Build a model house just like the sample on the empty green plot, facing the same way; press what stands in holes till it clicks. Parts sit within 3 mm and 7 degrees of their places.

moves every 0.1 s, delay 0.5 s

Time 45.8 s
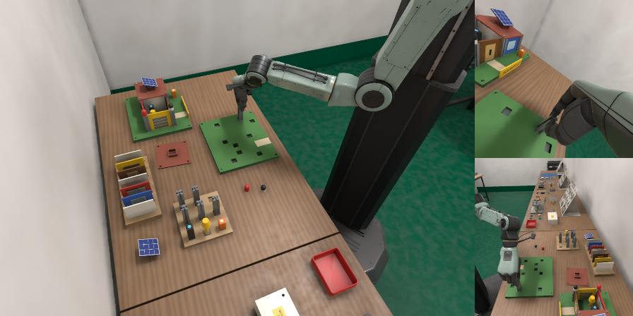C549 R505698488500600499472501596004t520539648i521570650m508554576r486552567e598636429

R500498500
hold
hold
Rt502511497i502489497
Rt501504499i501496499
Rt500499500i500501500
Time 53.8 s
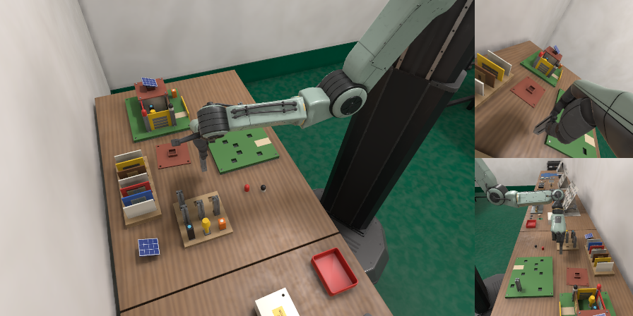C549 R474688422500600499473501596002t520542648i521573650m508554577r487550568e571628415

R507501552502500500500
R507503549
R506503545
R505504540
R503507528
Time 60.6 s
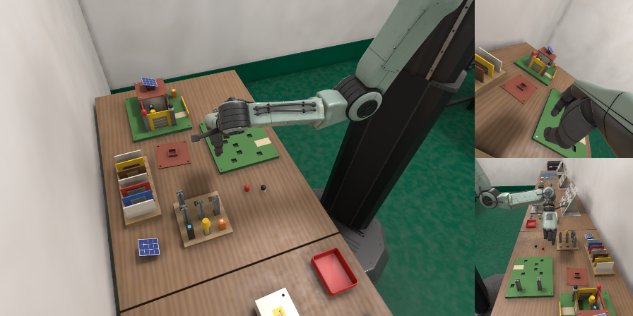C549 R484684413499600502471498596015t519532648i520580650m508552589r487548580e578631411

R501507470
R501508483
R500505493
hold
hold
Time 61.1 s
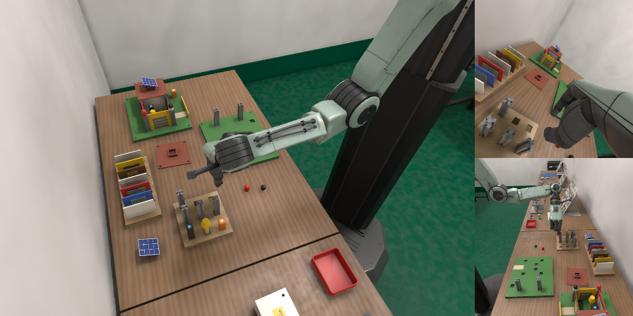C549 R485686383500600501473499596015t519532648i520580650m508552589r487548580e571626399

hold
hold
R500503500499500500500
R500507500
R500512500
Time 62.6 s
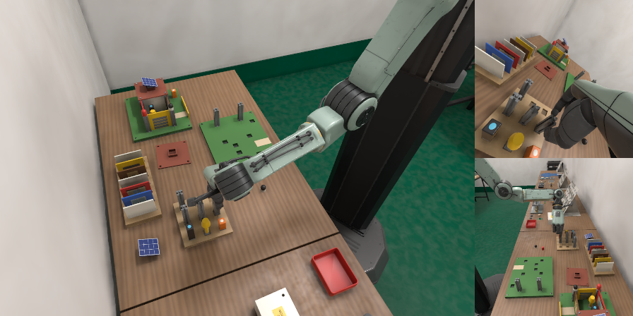C549 R485698378500600499473501596015t519532648i520580650m508552589r487548580e569624397

Rt500504500i500495500
Rt500503500i500495500
Rt500503500i501495500
Rt500499500i500499500
Rt501505499i501494498m500500499r500500499
Rt501511497i502489496m500500496r500500497
Rt501516495i502486495r500500496
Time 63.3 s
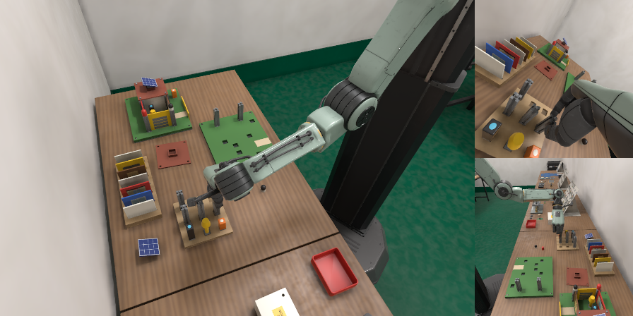C549 R485698378500600499473501596006t519538648i521573650m508552589r487548580e569624397

R500495500m500500496r500500496
R500486501t502515496i502486496m500500496r500500496
R503480510m500500496r500500497
R508479526t502514496m500500496r500501497
R513484540m500500496r500501497
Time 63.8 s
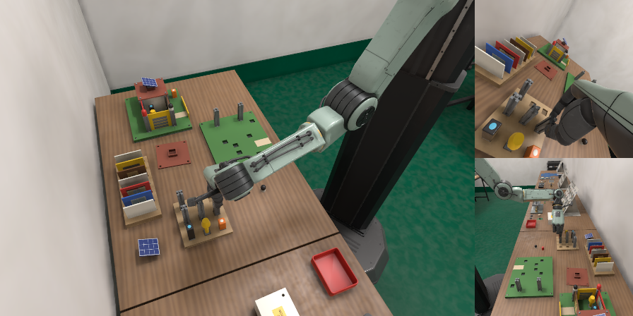C549 R485698378500600499473501596003t519539648i522570650m508553586r487548577e569624397

R516491548501500500500
R518497551m500500497r500501497
R517500551
R517501551m500501497r500501498
R517502551502500500500
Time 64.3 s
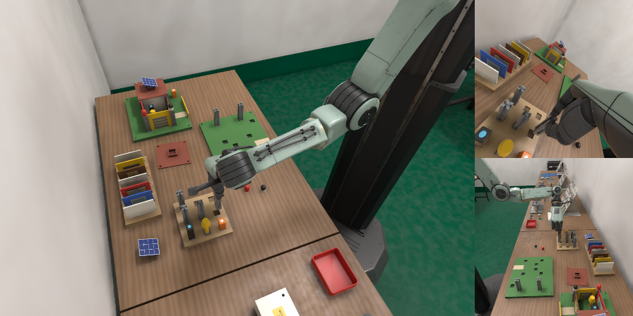C549 R487689386500600499472501596003t519540648i521571650m508553581r487549572e576629404

R517502551r500502499
R517502551
R517502550501500501500
R517501550502500501500
R516501549
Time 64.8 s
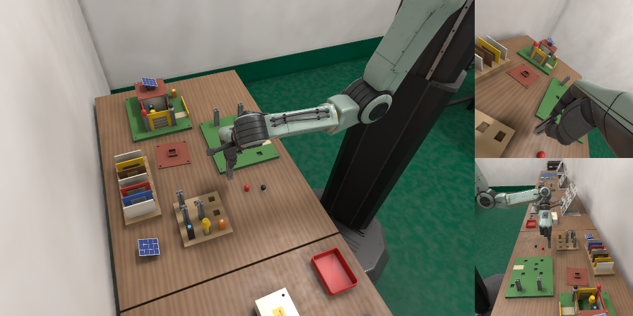C549 R497688414500600499472501596003t519540648i521571650m508554576r487550568e592635417

R515502547
R515504544
R513505541502499501500
R510506533
R507508520
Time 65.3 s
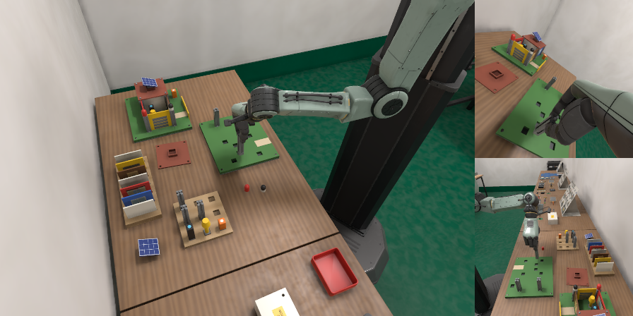C549 R507689444499600500472500596004t519540648i521571650m508554575r487552567e606637424

R503508509
R501505503
hold
R500500500
hold
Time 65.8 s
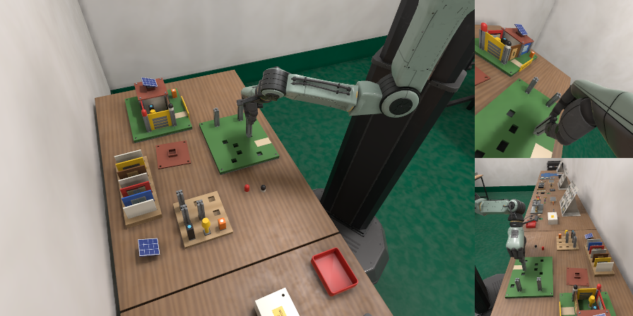C549 R514692464499600501471498596004t519540648i521571650m508554575r487552567e613637424

hold
R500502500500501500500
R500504501500502501500
R500504501
R500503500
R500504500
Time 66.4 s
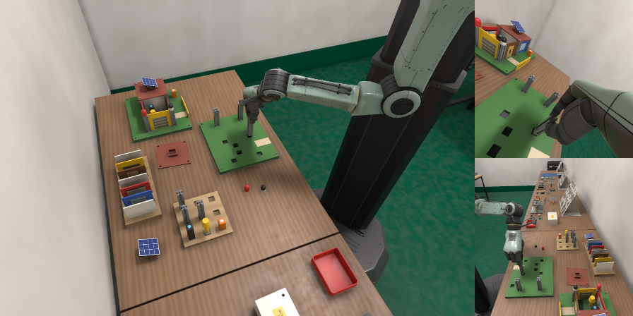C549 R514693464499600502471498596004t519540648i521571650m508554575r487552567e613637424

R500505500
hold
R500501500
hold
hold
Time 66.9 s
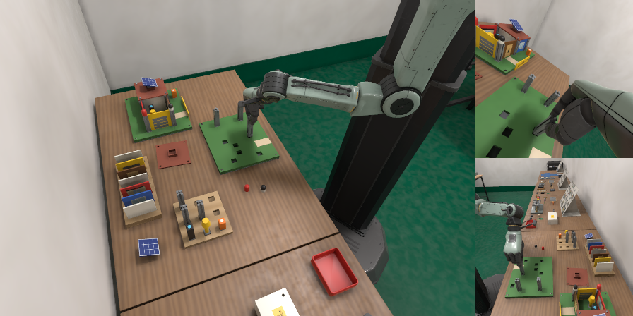C549 R514695465498600502473497596004t519540648i521571650m508554575r487552567e613637424

R500503500
R500506500
R500507500
R500506500
R500505500
hold
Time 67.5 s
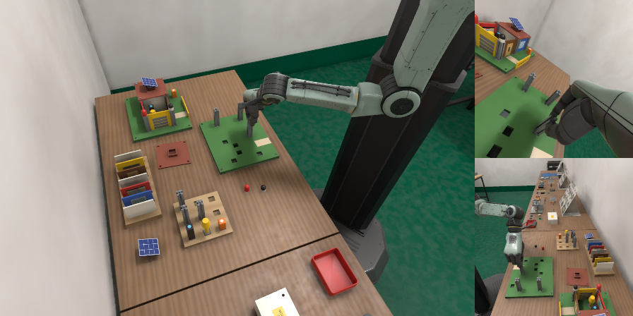C549 R514696465498600502473497596004t519540648i521571650m508554575r487552567e613637424

hold
R500501500
R501497500
R500497500
hold
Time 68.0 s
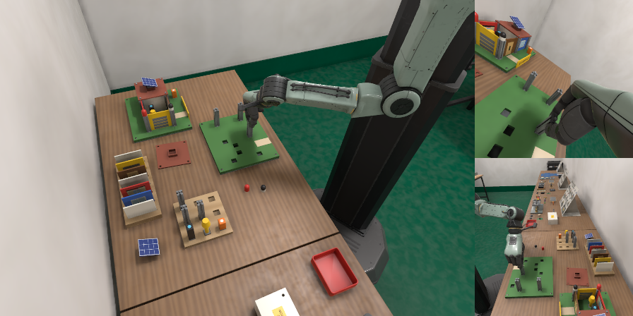C549 R514698465497600502473497596004t519540648i521570650m508554575r487552567e613637424

hold
Rt502511497i502489496
Rt501504499i501496499
Rt500499500i500501500
hold
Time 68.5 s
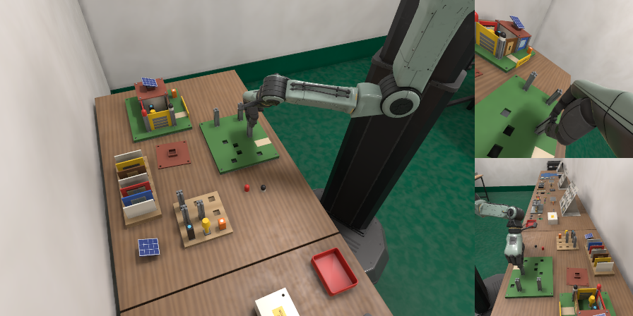C549 R514698465498600502473498596004t519539648i521571650m508554575r487552567e613637424

Ri500501500
Rt500499500
Rt500497500i499503500
Rt500493500i498508500m500499503r500498503
Ri499507499m500499505r500497507
Rt500498500m500499509r500497508
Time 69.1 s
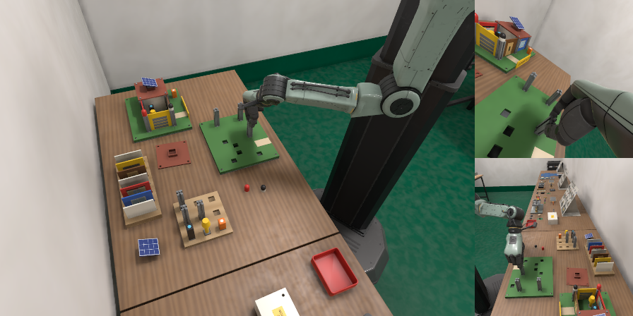C549 R514697465498600502473497596007t519537649i521573651m508554575r487552567e613637424

Rm500499508r500499507
Rm499501505r500500505
R501499500m499500503
R500491500m500500503r500500502
R499482499m500500503
R494474492
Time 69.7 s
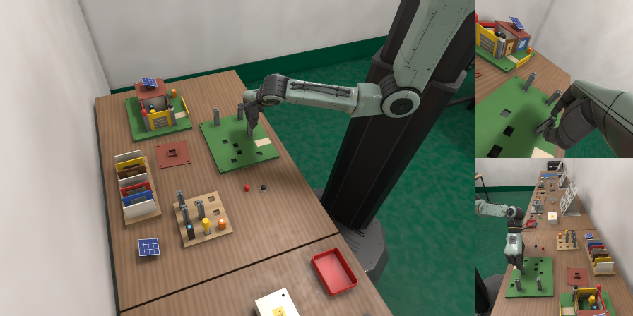C549 R514697465498600502473497596016t519531649i520580650m508552583r487549575e613637424

R489472484500499500500
R484479477500493499500m500500501
R482489473499487499500
R481495472499484499500
R481498472500483499500
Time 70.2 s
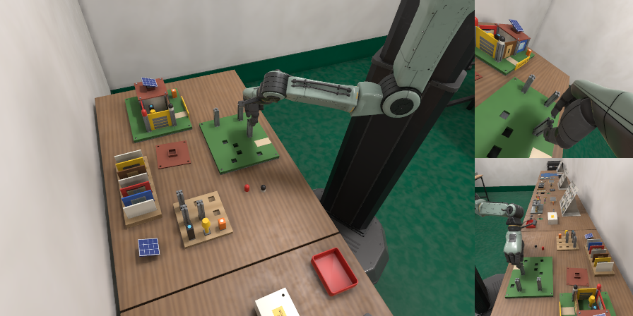C549 R513692464498600502473497596015t519532649i520581650m508552589r487549579e612637424

R481499471500482500500
R481500472499482500500
R480501472499482500500
R480501472499482500500
R481501472499482500500
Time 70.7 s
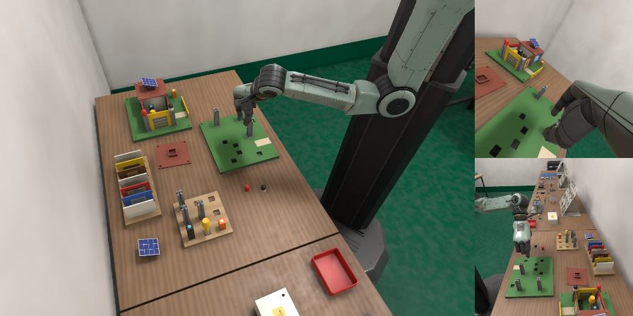C549 R504684451499600502454498589015t519532649i520581650m508552590r487549579e608637424

R481501471500482500500
R481500472500482500500
R481500472499482500500
R481501472499482500500
R480501472499482500500
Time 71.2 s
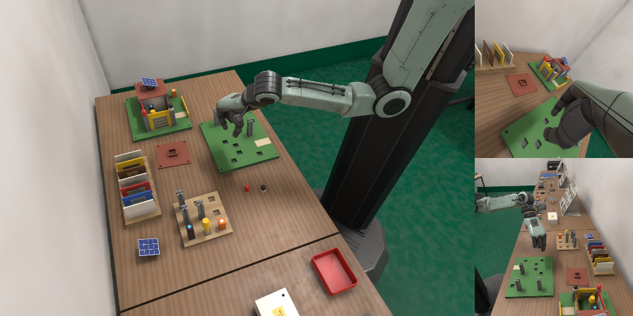C549 R493684435499600501427499568015t519532649i520581650m508552590r487549579e604637424

R481501472499482500500
R481500472499482500500
R481500472499483500500
R480500472499483501500
R480501472499482501500
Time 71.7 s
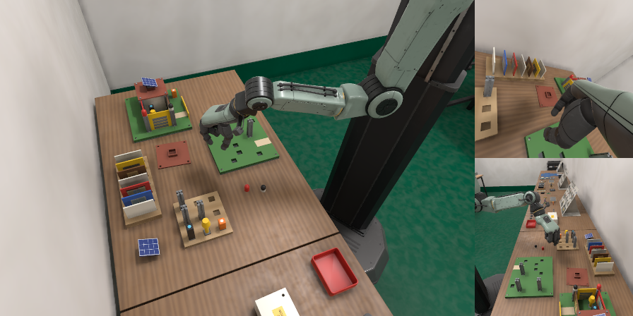C549 R481684418500600502407499536015t519532649i520581650m508552590r487549579e596636422

R481501472499482500500
R481501472499482500500
R480502472499483500500
R480503472499486500500
R481504473499489500500
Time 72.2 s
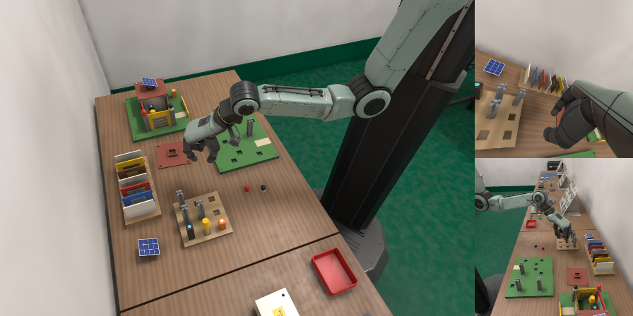C549 R472685404500600501400500506015t519532649i520581650m508552590r487549579e586634420

R486506479
R492508487
R497505495499500500500
R499501499
hold
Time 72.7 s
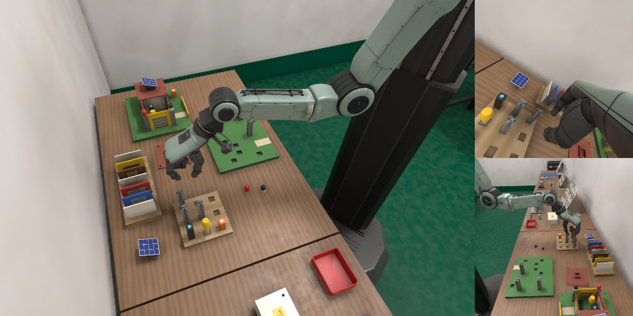C549 R460686387500600501403501474015t519532649i520581650m508552590r487549580e572629416

hold
hold
R500503500499500501500
R501507501
R501513501
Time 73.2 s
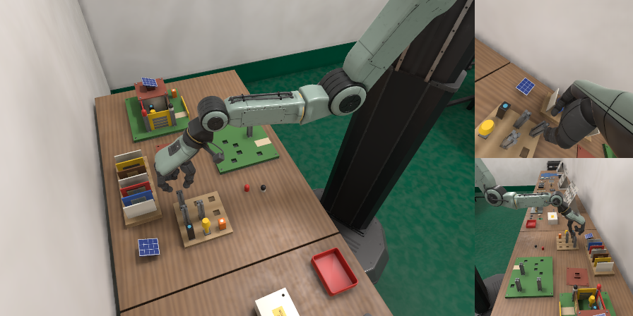C549 R457688383501600500404501473015t519532649i520581650m508552590r487549580e569628415

R500515500
R500517500
R500516500
R500510500
hold
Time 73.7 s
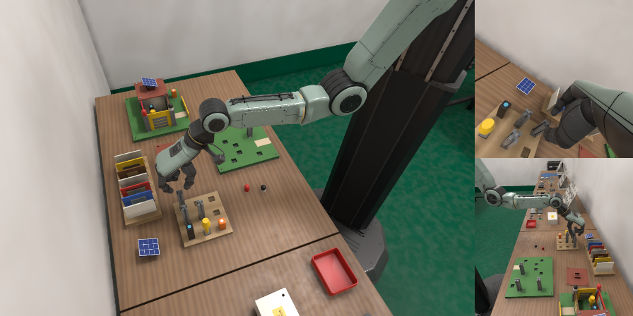C549 R458692383500600499404500473015t519532649i520581650m508552590r487549580e569628415

hold
Rt500501500
Rt500505500i500496500
hold
Rt500504500i500496500
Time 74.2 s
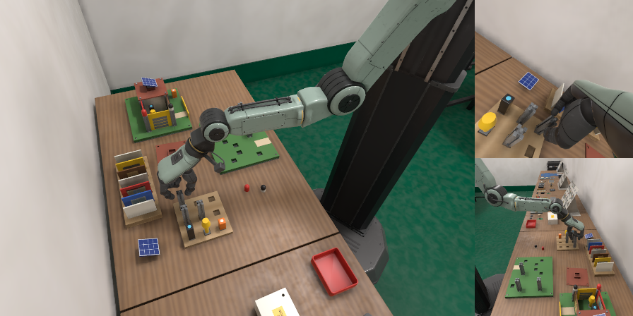C549 R457698383500600499404500473015t519532649i520581650m508552590r487549580e568627415

Rt500504500i500496500
Rt500504500i500496500
Rt500504500i500496500
Rt500501500i500496500
Rt501504499i501496499m500500499
Rt501510497i502491497m500500496r500500497
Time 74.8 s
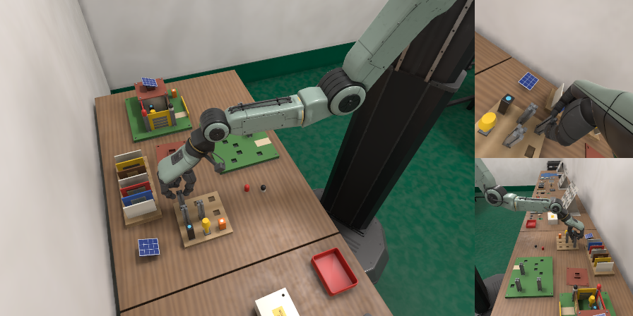C549 R457698383500600499404499473007t519538649i521576650m508552590r487549580e568627415

R500499500t501516495i502487495
R500491501t501514495m500500496r500500496
R502482504t501515496i502486496m500500496r500500497
R508478517m500500496r500500497
R514480532m500500496r500500497
R519487543
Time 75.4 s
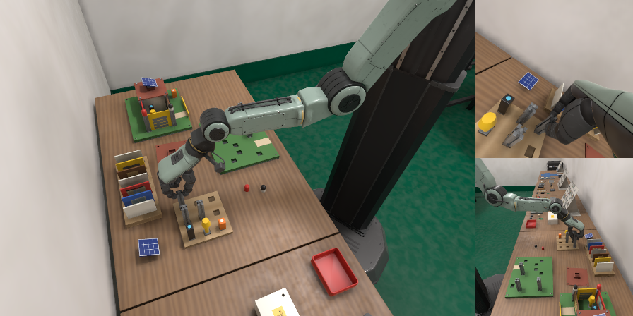C549 R457698383500600499404499473003t520540648i522572650m508552587r487549578e568627415

R521494548i502486495m500500496r500501497
R521499549500499500500
R521501549t502514495m500500497r500501497
R522502550500500500500m500501498r500501497
R522502550
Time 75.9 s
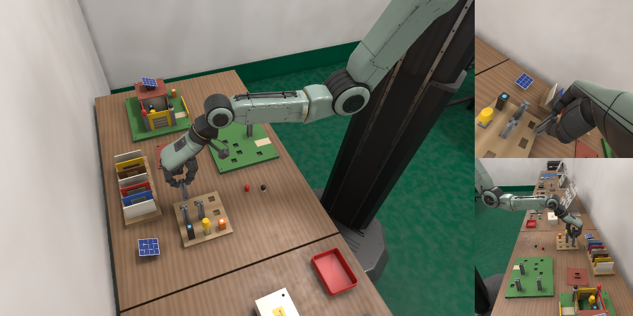C549 R462689393499600499404499473002t519541649i521573650m508553581r487549573e577631420

R522502549
R521502549r500501499
R520502547
R519503545
R518504542500500500500
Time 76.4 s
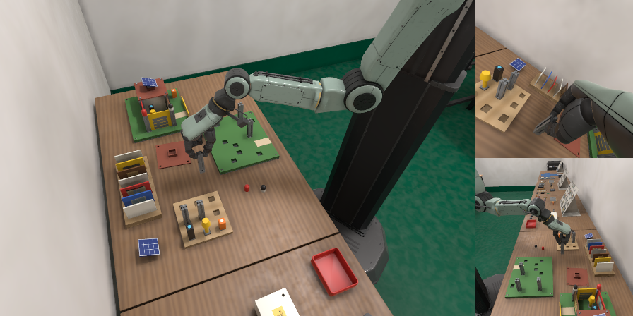C549 R475688423498600498404498472003t519541648i521572650m508554576r487551568e589635427

R516505537
R511508525
R506509514
R502506506
hold
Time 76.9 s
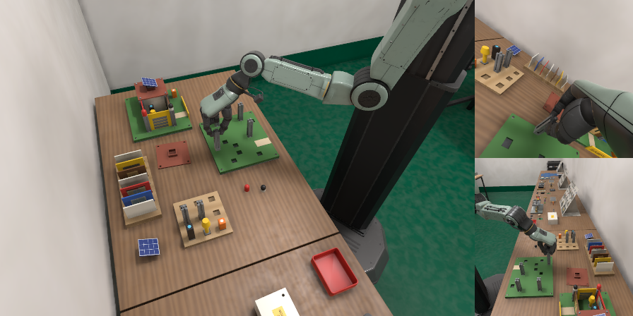C549 R485689446498600498404497472003t519541648i521572650m508554576r487551567e595636431

hold
hold
hold
R501502500501500501500
R502504500501501502500
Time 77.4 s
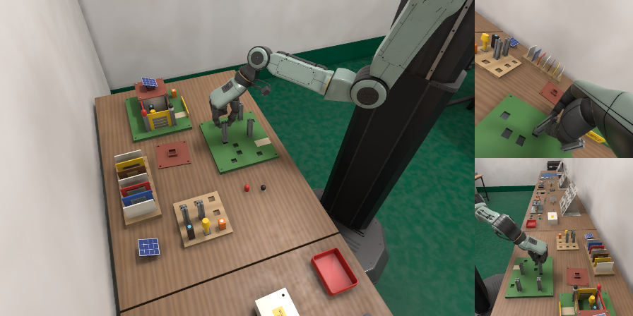C549 R490693456498600498404497472003t519541648i521572650m508554576r487551567e596636432

R502504500
R501503500
R500504500
R500505500
R500504500
hold
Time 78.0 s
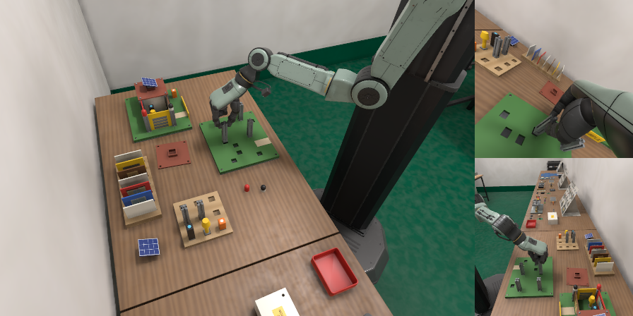C549 R490694456496600499404496473003t519541648i521572650m508554576r487551567e597636431

hold
hold
R501503500
R501506500
R500507500
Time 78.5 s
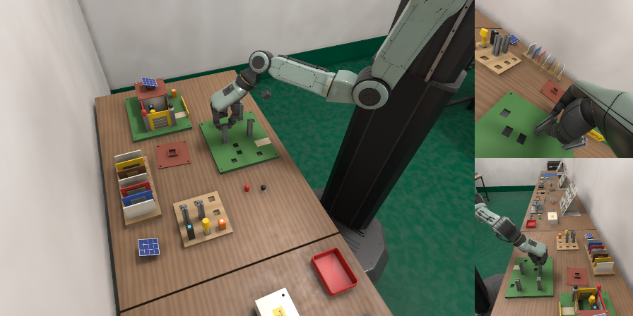C549 R490696456496600499404496473003t519541648i521572650m508554576r487551567e597636431

R500506500
R501505500
hold
hold
R500500500
R500497500
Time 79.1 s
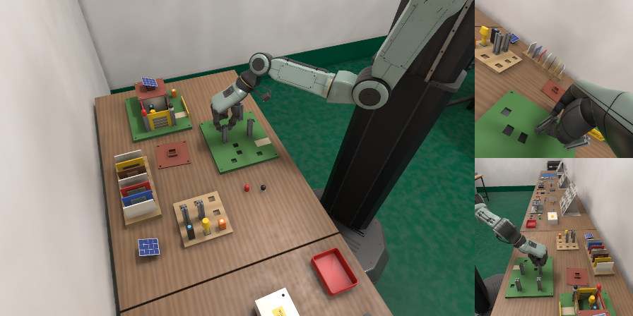C549 R490698456496600499404496473002t519541648i521572650m508554576r487551567e597636431

R500497500
hold
hold
Rt501507498i501493498
Rt500499500i500499500
